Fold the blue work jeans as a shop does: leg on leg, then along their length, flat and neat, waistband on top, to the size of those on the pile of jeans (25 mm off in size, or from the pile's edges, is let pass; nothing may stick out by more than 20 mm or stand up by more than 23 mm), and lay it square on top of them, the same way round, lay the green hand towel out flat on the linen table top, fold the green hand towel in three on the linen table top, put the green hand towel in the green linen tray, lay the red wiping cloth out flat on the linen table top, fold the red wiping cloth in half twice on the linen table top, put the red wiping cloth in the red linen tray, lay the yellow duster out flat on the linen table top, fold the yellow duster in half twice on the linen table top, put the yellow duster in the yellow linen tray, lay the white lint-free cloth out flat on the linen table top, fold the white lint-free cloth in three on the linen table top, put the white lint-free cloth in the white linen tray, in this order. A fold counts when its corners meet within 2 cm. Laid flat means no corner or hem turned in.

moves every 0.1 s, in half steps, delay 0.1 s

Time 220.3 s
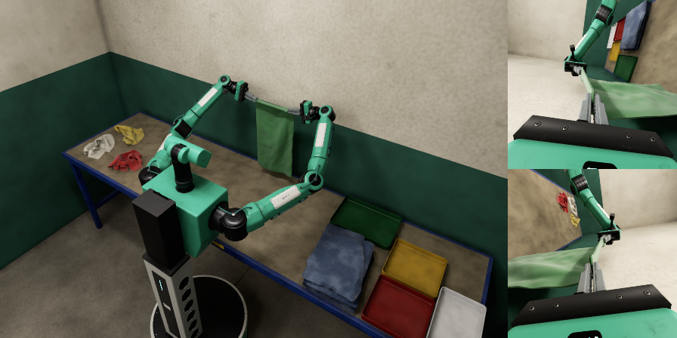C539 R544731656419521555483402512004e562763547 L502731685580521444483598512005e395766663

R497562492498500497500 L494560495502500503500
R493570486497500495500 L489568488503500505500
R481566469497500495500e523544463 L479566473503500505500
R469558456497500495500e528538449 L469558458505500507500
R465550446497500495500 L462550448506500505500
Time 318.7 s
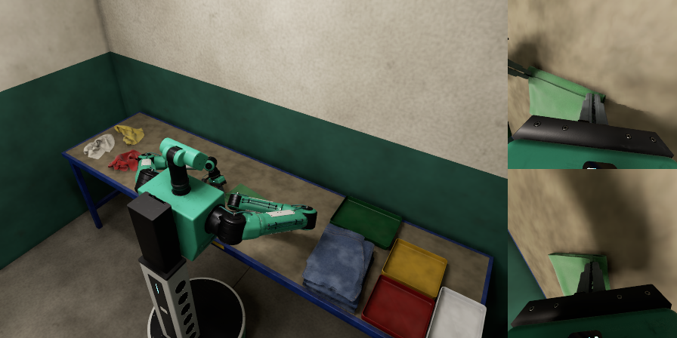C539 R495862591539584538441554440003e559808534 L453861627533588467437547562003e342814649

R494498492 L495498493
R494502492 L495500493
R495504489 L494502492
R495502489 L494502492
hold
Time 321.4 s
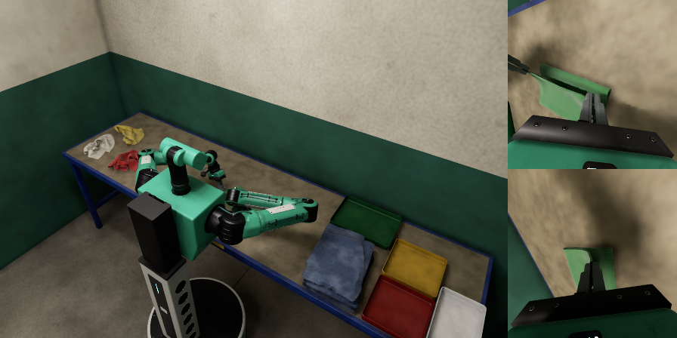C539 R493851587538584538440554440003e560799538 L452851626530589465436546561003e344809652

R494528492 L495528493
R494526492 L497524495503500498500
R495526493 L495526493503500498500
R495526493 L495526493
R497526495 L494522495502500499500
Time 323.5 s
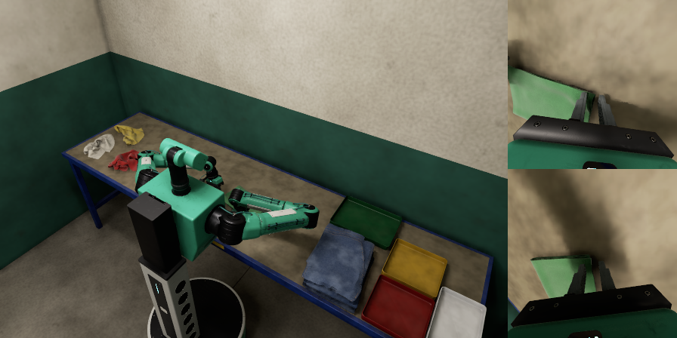C539 R487861582520596520432528432025e561805533 L447860627522595478433531567027e342810651

R491482487490500510500 L488482504510512508500
R492470488487500514500 L492468496516522509503
R493462493486500515500 L495462493517526507500
R494464492487500514500 L494464492516528509500
R497476495491500508500 L496476491512530506500
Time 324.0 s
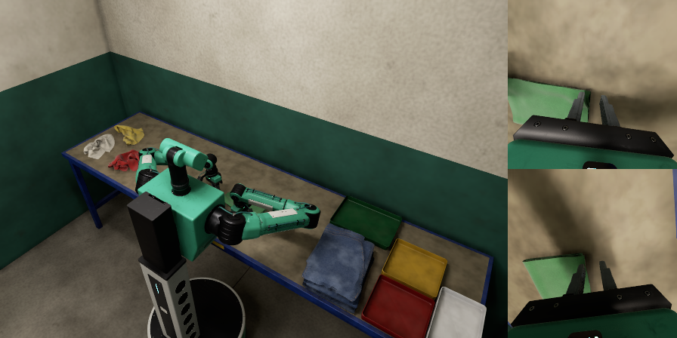C539 R485856579511599511430516430028e562802532 L444855628515598486439520577030e345807653

R498488497495500503503 L499488488507534503500
R499496498497500502500 L499496488506536501500
R499496498 L499496488504536499505e513490505
R498496497498500501500 L500496486503536501500
R498496497498500501500 L500496486503536501497
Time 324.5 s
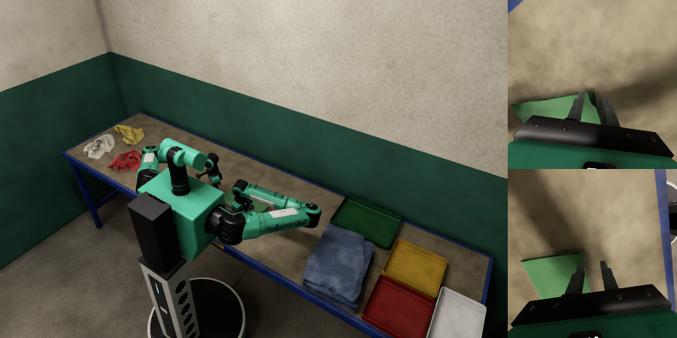C539 R484852579505600505430507429031e563801532 L443851626508599491468511594035e350804655

R499496498 L499496488506534501500
R499496498499500503505 L500496490506534501500
L501496487504536499500
R499496496498500501497 L501496487503536501500
R499496496498500501500 L499496488504536502500
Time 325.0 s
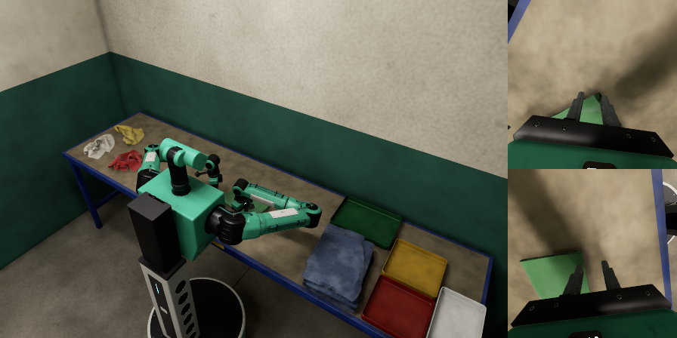C539 R484851578504600504430505429036e563801532 L443850623504600493501507600032e353803656

R499496498498500501500 L499496488506536501505
R499496498498500501500 L499496488504536499500
R499494498498500501500 L501496487504536499497
R498496497498500501500 L501496487503536501500
R498496497499500503505 L501496487503536501500
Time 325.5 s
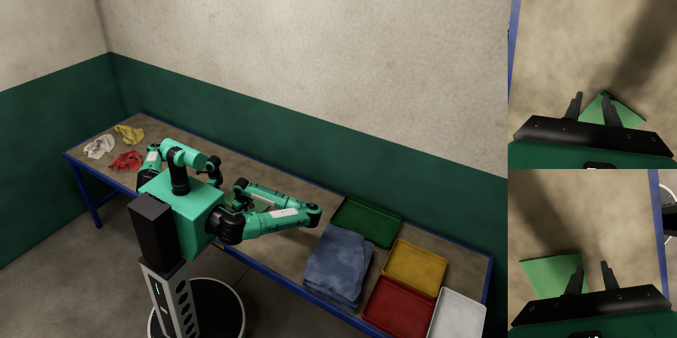C539 R484850578503600502430503429033e563800532 L443850621502600495531504595037e357802657

R499496498499500503500 L500496490506536501500
R499496498498500501500 L500496490506536501500
R499496498498500501500 L499496488504534499500
R498496497498500501500 L499496488504532499500e511488505
L500496493503520501505
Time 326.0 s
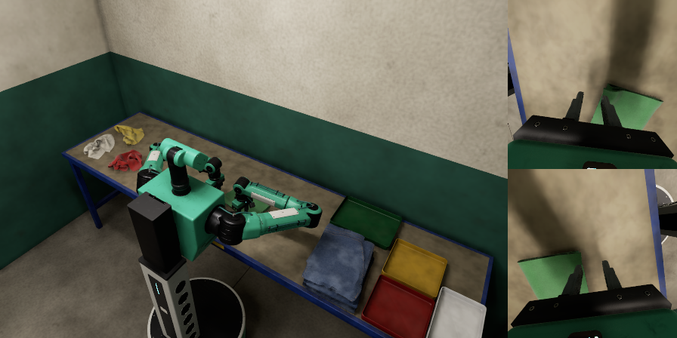C539 R483850578501600501429501429038e563800531 L444849618501600499564500577034e360801658

R499498498500500500503
hold
R499498498500500500495 L499500498500500500497
hold
hold
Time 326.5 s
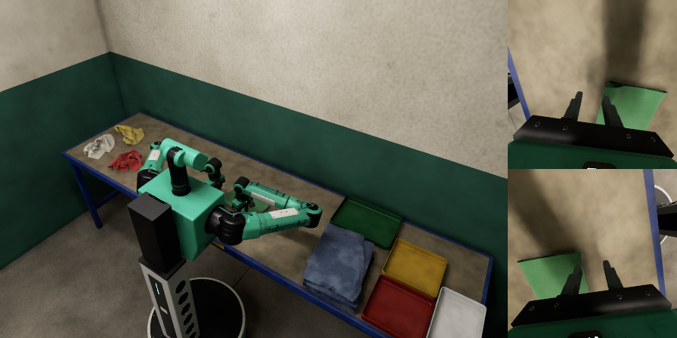C539 R483849578500600500429500429036e563800532 L444849617500600500570500571036e361800658

hold
R503506501505500494500 L503504501505500494500
R505512504512500489497 L505510504511500488496
R505516507517500483500e495498511 L506516505517500483500
R507520507521502478500e491500516 L508520509521502478500
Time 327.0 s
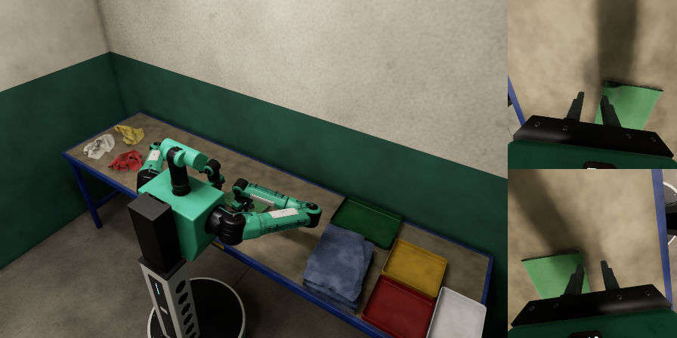C539 R484851579506600506430508430033e563801532 L445851618506600506570492571032e360801658

R507522507523502477500e488506518 L510522508523502477500
R505522507523502477496 L508522509523500477496
R506520508523502477500 L510520508523500477500
R507520507521500478500 L510520508521502478500
R510526508517500483500 L511524509517502483500
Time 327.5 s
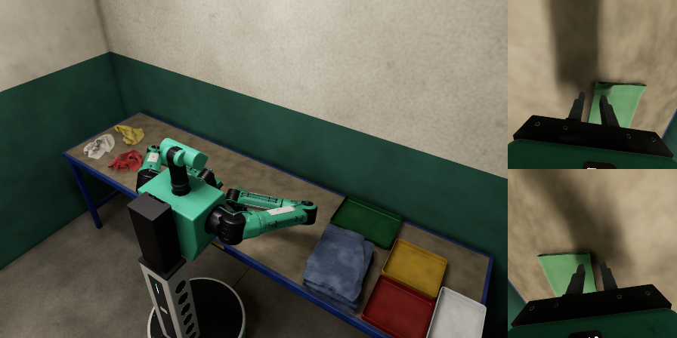C539 R486857581527593526433537435029e559803537 L448857621527593526566463565028e355805656

R512532511513500486500 L512532511513500486500
R512532511 L512532511507500493500
R510526508502500499503 L510526508
R505514504 L507512503
R503504501500500500496 L502502499
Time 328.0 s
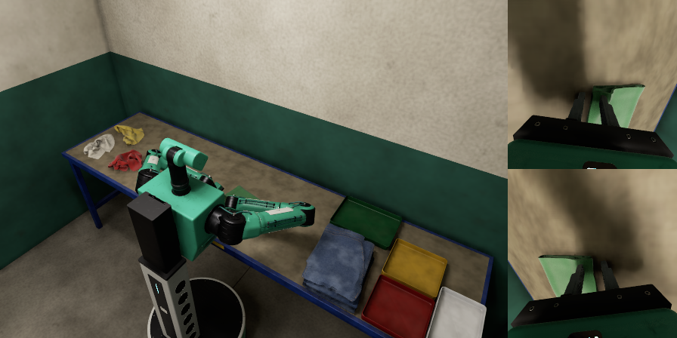C539 R489864584534588532437547438032e558806538 L451865623534588533563453562028e353810654

hold
hold
hold
hold
R503500501502500499496 L501498502500500500496
R503498501502500499492 L504496502500500500492
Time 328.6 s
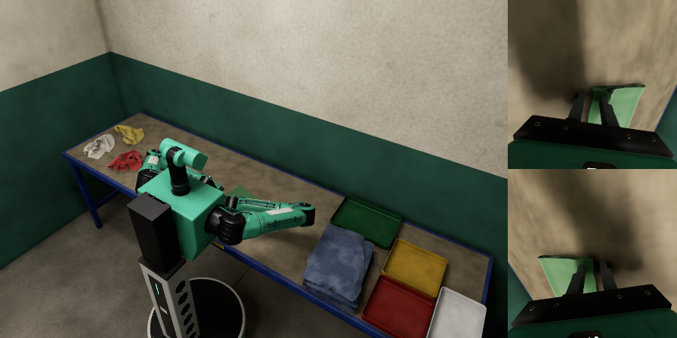C539 R489865584534589532437546438024e558806538 L451865624534588533563453562028e353811653

R502494499502500499500 L503494501
R503492498502500499495 L503494501500500500495
L503494501
R503496501500500500497 L503496501500500500497
L503496501
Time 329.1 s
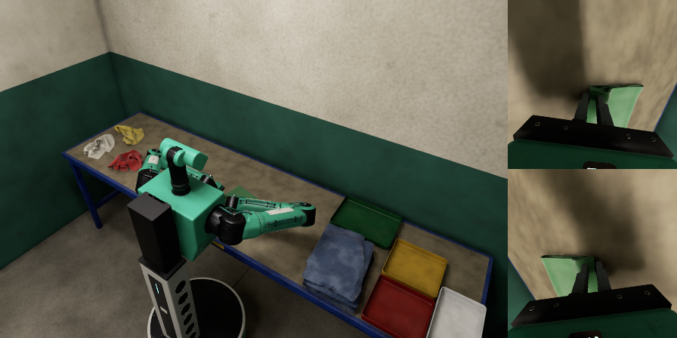C539 R490864584534588533437547439012e558806537 L452864624534588533563453562012e353810654

R503496501500500500497 L503496501502500499497
hold
R501496502502500499497 L502498499500500500497
L503496501
R503498501 L501496502500500500495
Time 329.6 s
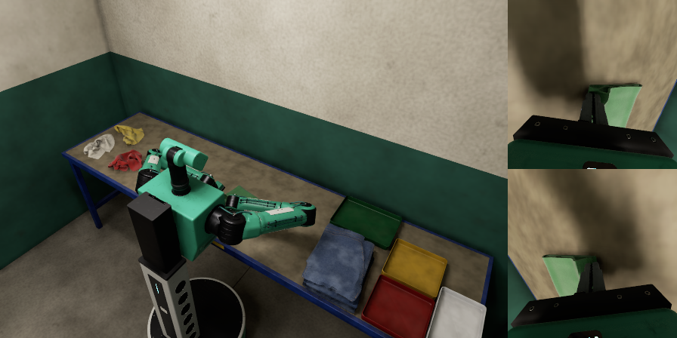C539 R490863585534588533437548439003e559805537 L452863625534588533563453562003e354810654

R503498501 L501498502
R503496501
L502496499
hold
hold
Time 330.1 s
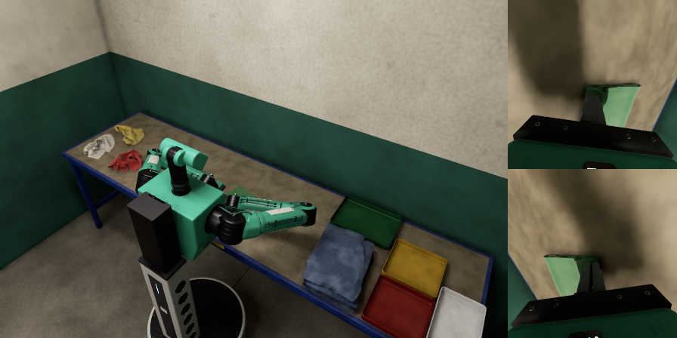C539 R491863586534588533437548439003e559805537 L453863626534588533563453562000e354810654

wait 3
R499498498
hold
hold
L502490499496500505514
L504482499491500508510
R501498497 L506478501490500510500
L504480502491500511508
L504488502487500514500
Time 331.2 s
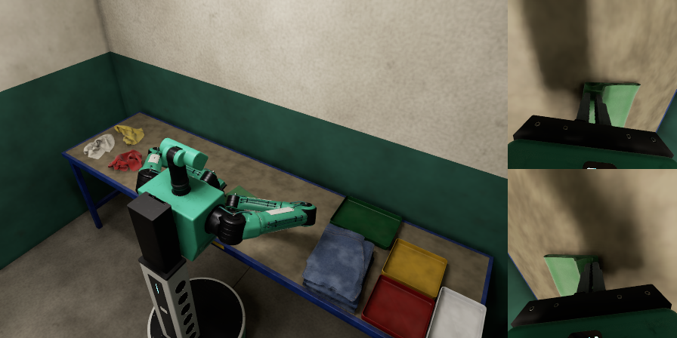C539 R491863586534588533437548439003e559805537 L454860626530591528565459564010e356807655

L506494501484500516507
L504498502483500517500
L504498502483500517508
L505498504484500519500
L504498502485500517500
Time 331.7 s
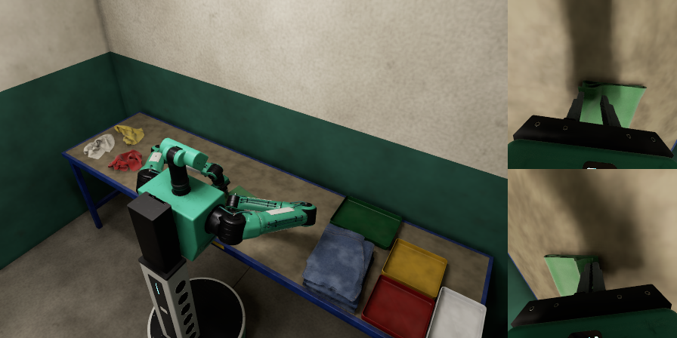C539 R491863585534588533437548439003e559805537 L455859627516598514570479568032e361804657

L503504501487500514500
L499508498491500508500
L498510497495500506500
L499512498495500506500
L499512498495500506500
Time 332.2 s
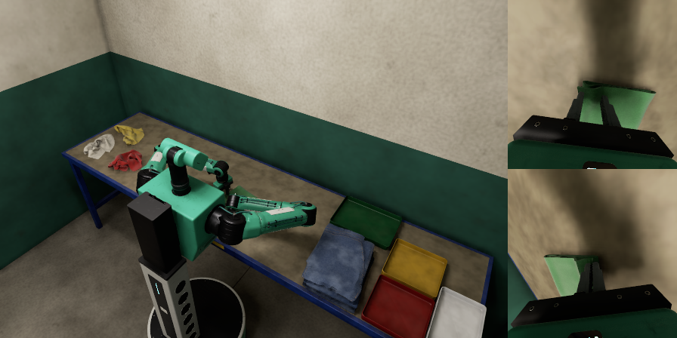C539 R491863585534588533437548439003e559805537 L455860627505600504571494570032e366804657

L499512498495500506500
L499510498493500507500
L499510498495500506500
L500506500497500502500
hold
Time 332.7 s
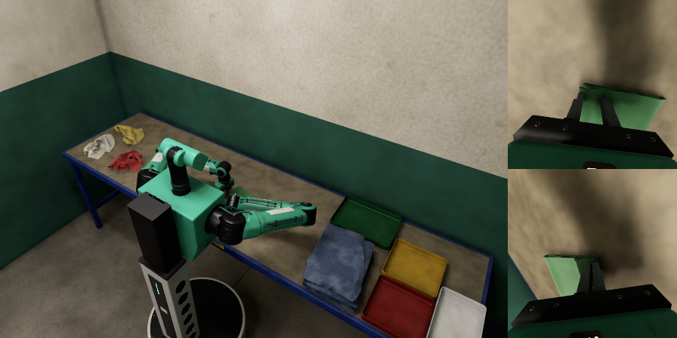C539 R491863585534588533437548439003e559805537 L455863627499600499572502570032e368806657

hold
L501498497
hold
hold
L499500498505500497500
L499502498507500493500
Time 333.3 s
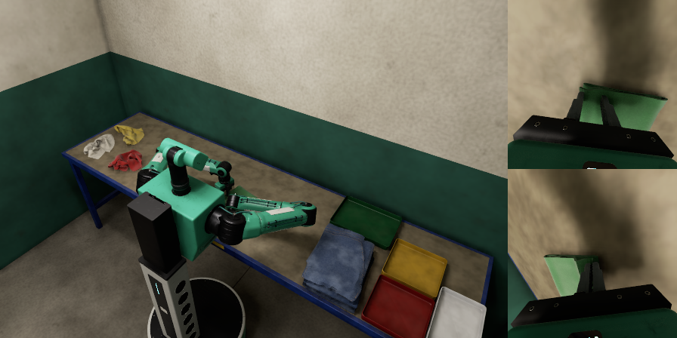C539 R491863585534588533437548439003e559805537 L455864627499600498572502570032e368806657

Le494496502
L499500498502500499500
hold
hold
L499498498
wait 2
L499500498
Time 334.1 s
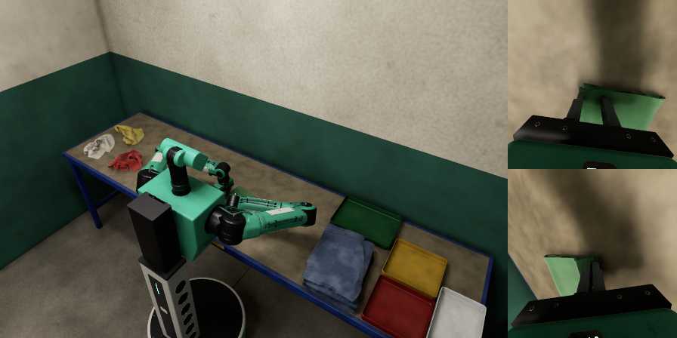C539 R491863585534588533437548439003e559805537 L455864627501600501572498570032e367805657

L499500498500500500496
hold
L500500500
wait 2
L501500497
hold
L499502498
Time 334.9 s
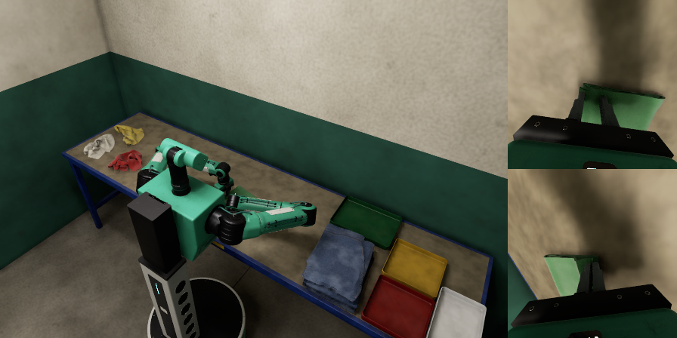C539 R491863585534588533437548439003e559805537 L455864627501600501572498570028e367805657

L499500498
hold
L499500498
hold
hold
hold
hold
hold
hold
L499502498
hold
L499500498
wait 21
L499502498
hold
L499500498
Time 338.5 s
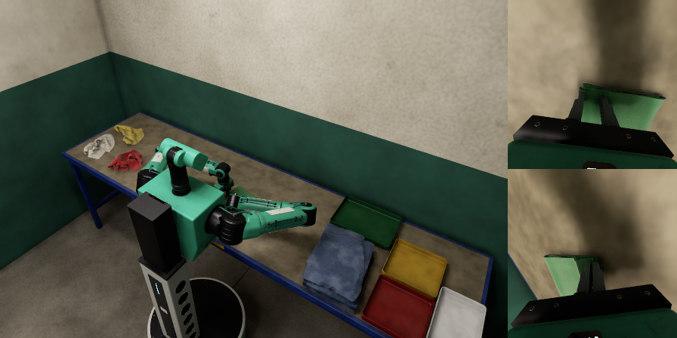C539 R491863585534588533437548439003e559805537 L455865627502600501572498570028e367806657

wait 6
L499500498500500500495
hold
hold
hold
L502502499500500500496
hold
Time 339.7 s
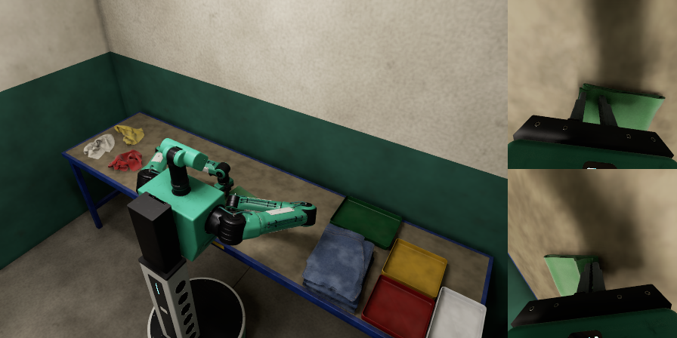C539 R491863585534588533437548439003e559805537 L455865627502600501572498570021e367806657

L500500500500500500495
hold
L500500500500500500495
hold
L500500500502500499497
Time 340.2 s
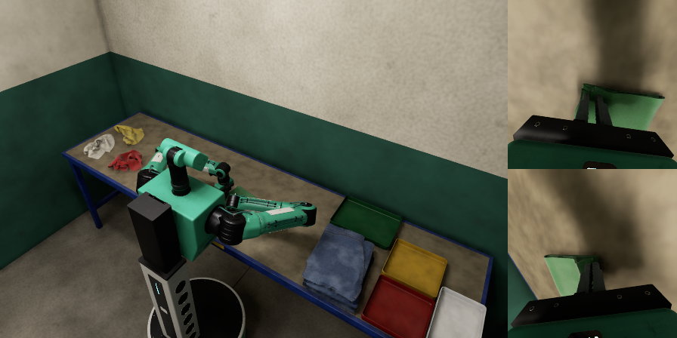C539 R491863585534588533437548439003e559805537 L456865628502600501572498570012e367806657

hold
L499500498500500500497
hold
L500500500501500502506
hold
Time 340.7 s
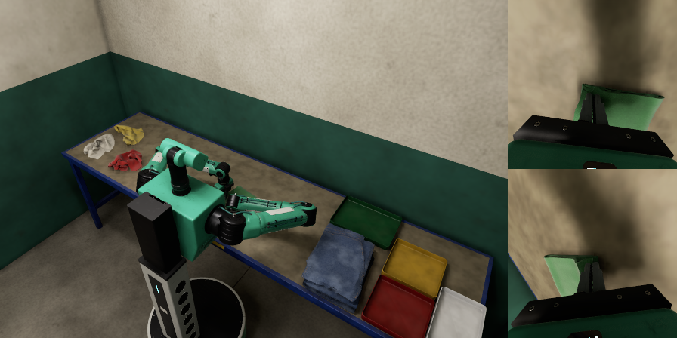C539 R491863585534588533437548439003e559805537 L456865628502600501572498570003e367806657

L499502498500500500500
L499500498500500500497
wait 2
L501502497500500500509
hold
L499500498500500500497
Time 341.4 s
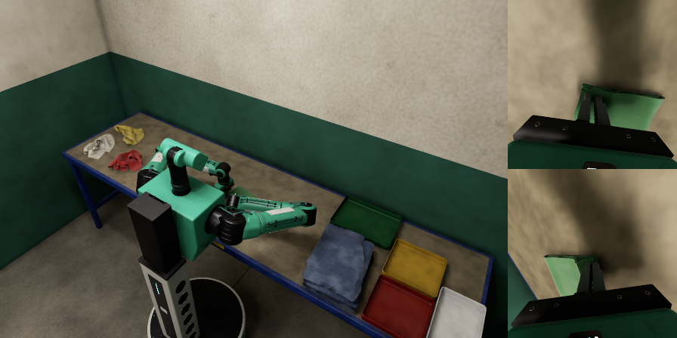C539 R491863585534588533437548439003e559805537 L456865628501600501572498570008e367806657

hold
L500500500500500500506
hold
L502500499500500500495
hold
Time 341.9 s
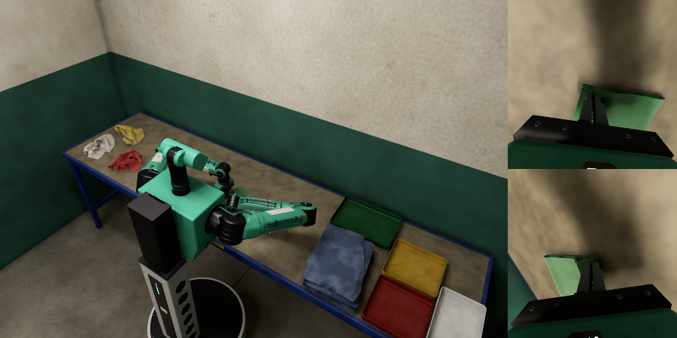C539 R491863585534588533437548439003e559805537 L456865628501600501572498569003e367806657

hold
hold
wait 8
L499484498504500495514
L497468495509498492510
L494466492514498485500
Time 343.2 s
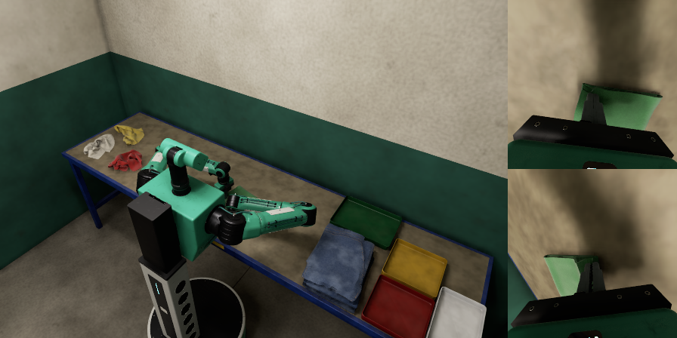C539 R491863585534588533437548439003e559805537 L456863628503600503572496570010e367805657

L489474488520500479505
L487484485525500476500
L485490486526500475506
L485494486525500476500
L485496486525500476506
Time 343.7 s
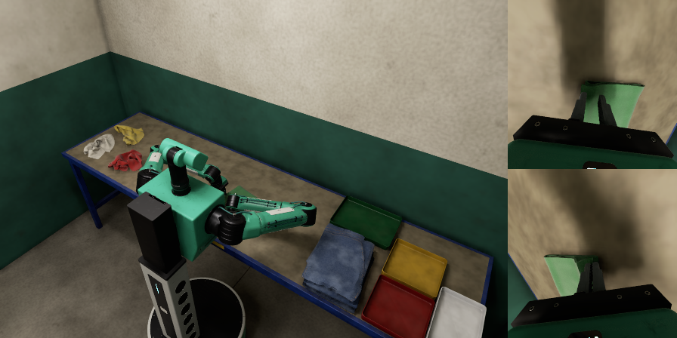C539 R491863585534588533437548439003e559805537 L453858625523595523568468566022e360805657

L488500486525500473500
L492506488525500473507
L493510490526500475500
L494510492525500476500
L499514498516500484500
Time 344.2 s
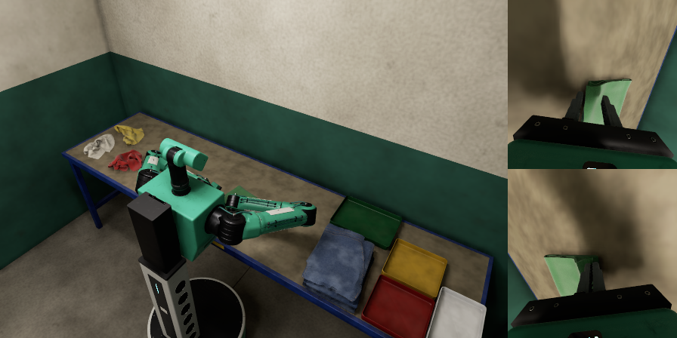C539 R491863585534588533437548439003e559805537 L450859622544579543556438555035e352811653

L502520503507500493500
L504514502
hold
hold
hold
L505498504e505492504
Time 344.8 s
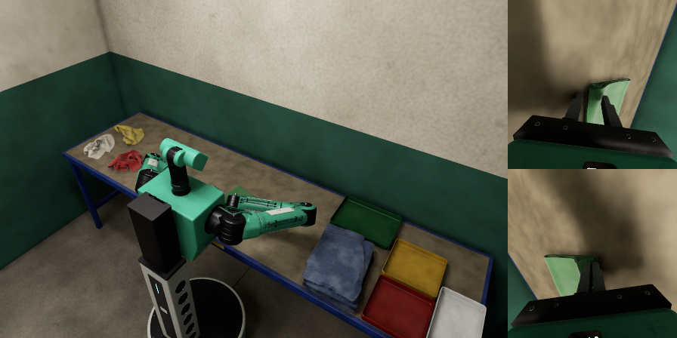C539 R491863585534588533437548439003e559805537 L451862623548574547553433552035e349815651

L510500508e506490505
L511500509
L510500510
L507496507
L504494502500500500503
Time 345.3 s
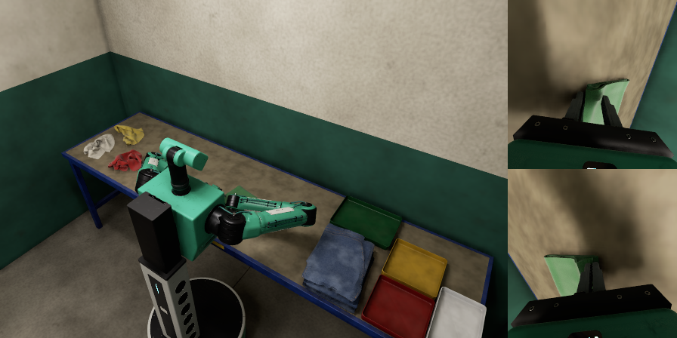C539 R491863585534588533437548439003e559805537 L453863625548574547553433552035e351814652

L502492499
L500494500500500500496
L503494501
L504496502500500500497
L504496502
